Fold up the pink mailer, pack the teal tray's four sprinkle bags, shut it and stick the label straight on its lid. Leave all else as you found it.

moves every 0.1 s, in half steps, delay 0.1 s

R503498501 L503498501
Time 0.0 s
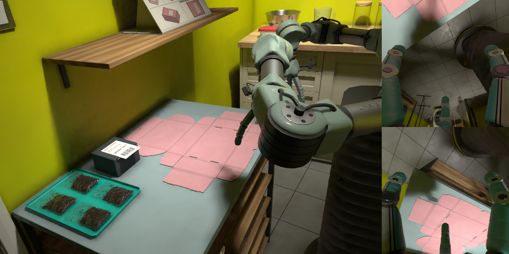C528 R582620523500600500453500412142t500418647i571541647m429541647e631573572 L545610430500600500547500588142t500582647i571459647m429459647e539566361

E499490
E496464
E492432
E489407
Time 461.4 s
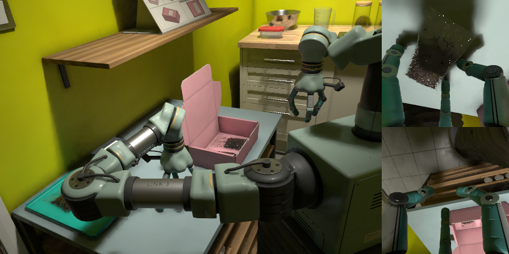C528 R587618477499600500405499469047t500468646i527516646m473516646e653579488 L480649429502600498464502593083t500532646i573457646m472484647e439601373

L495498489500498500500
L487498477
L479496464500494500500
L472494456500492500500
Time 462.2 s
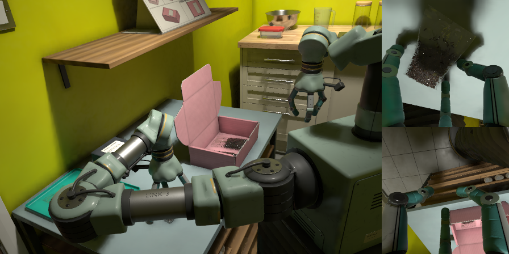C528 R587618477499600500405499469047t500468646i527516646m473516646e653579488 L472649417503600499458502591083t500532646i573457646m472484647e440600355

L472498446498492501500
L471496445500494500500
L470496446500494500500e517502431
L471496448500494500500
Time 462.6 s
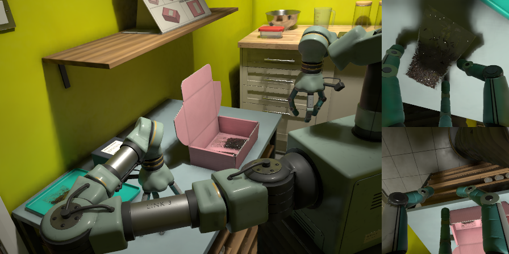C528 R587618477499600500405499469047t500468646i527516646m473516646e653579488 L467649408503600498454503589083t500532646i573457646m472484647e442599345

L472498449501494502500
L472496449501494502500
L474498445
L475498443498496501500e526500440
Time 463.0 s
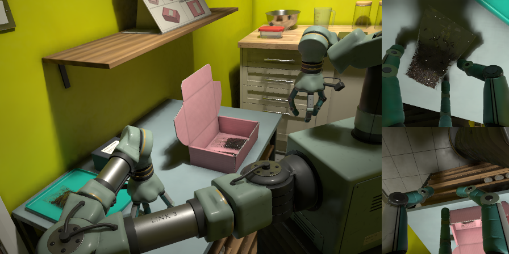C528 R587618477499600500405499469047t500468646i527516646m473516646e653580488 L461649398503600499451502587083t500532646i573457646m472484647e447598330

L475498443498496501500
L474498445500496500500
L477498453
L483498463
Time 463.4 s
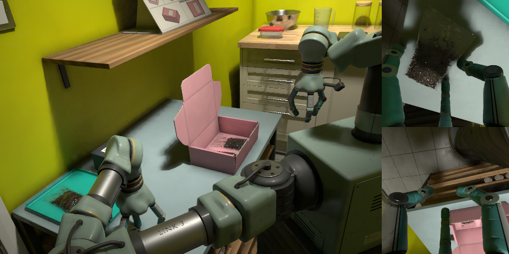C528 R587618477499600500405499469047t500468646i527516646m473516646e653580488 L456649388503600499449502586083t500532646i573457646m472484647e453598319

L491496479
hold
L501496497
hold
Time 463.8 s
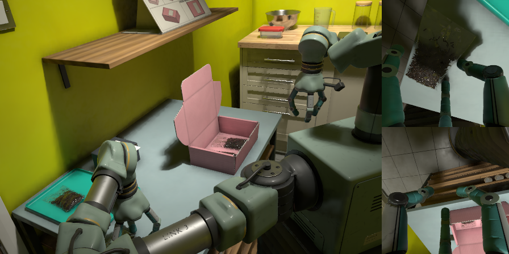C528 R587618477499600500405499469047t500468646i527516646m473516646e653580488 L455649386503600499449502586083t500532646i573457646m472484647e454598316

hold
L501496494502500499500
L499496491506500498500
L498498489509500496500
L496498491511500495500
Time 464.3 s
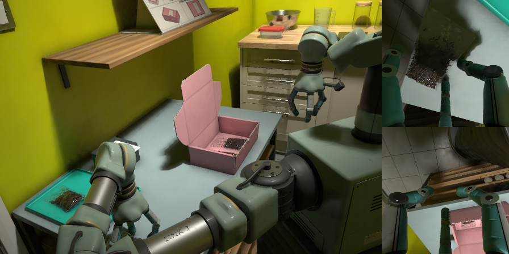C528 R587618477499600500405499469047t500468646i527516646m473516646e653580488 L454649385503600501449501586083t500532646i573457646m472484647e455598315

L496500491509498496500
L497500492509500496500
L497502492509500496500
L497502492509500496500
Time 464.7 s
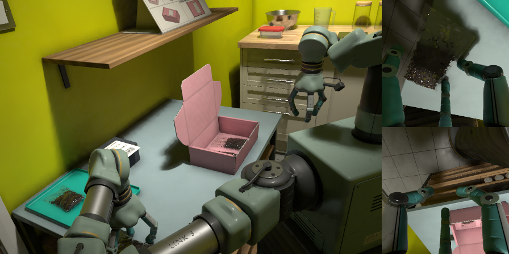C528 R587618477499600500405499469047t500468646i527516646m473516646e653580488 L453650384506600507448497586083t500532646i573457646m472484647e458599310

hold
hold
L502498499
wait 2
Li498501500
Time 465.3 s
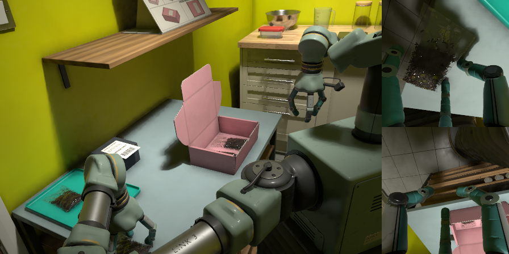C528 R587618477499600500405499469047t500468646i527516646m473516646e653580488 L453650383508599510448495585083t500532646i573458646m472484647e461600308

Li494504502
Li488507505
Li488508504
Li488507503
Li487508503m501499500
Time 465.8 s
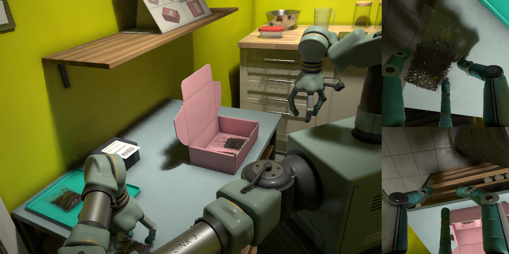C528 R587618477499600500405499469047t500468646i527516646m473516646e653580488 L453650383508599510448495585077t500533647i564463649m471485647e461600308

Lt500498500i488508503m503498500
Lt500496500i488508503m505496500
Lt500495500m506495500
Lt500494499m507494499
Lm508494499
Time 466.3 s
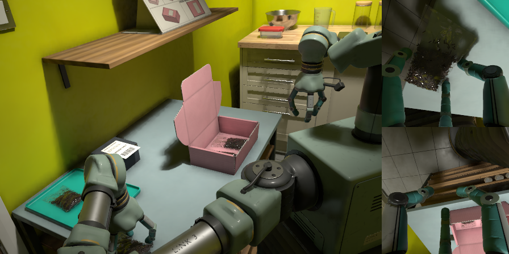C528 R587618477499600500405499469047t500468646i527516646m473516646e653580488 L453650383508599510448495585076t500533647i563463649m471484647e461600308

hold
hold
L502490499
L503482501
